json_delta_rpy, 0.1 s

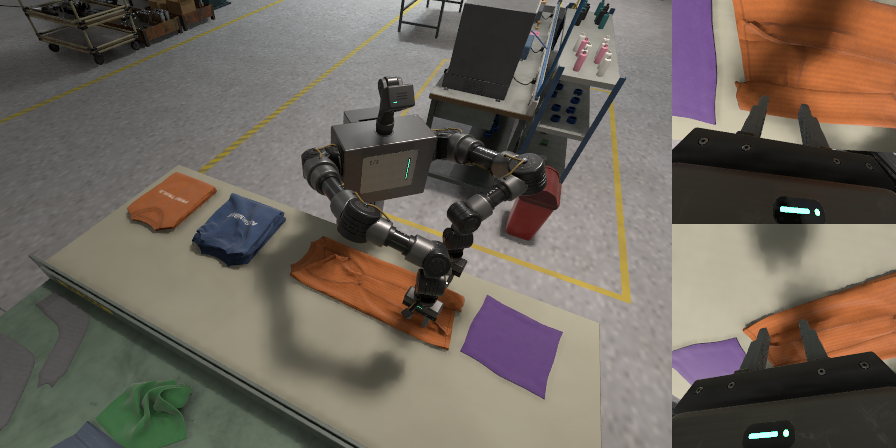R 614 -64 979, 0 0 -100, -78 -63 0, 42. L 493 85 977, 6 -7 -100, -77 -63 0, 42. Base. Camera 1090 -494 2016, -67 20 -72, 28 96 2

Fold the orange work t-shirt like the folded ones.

{"base": {"forward": -0.1, "left": 0.0, "turn_left": 1.4}}
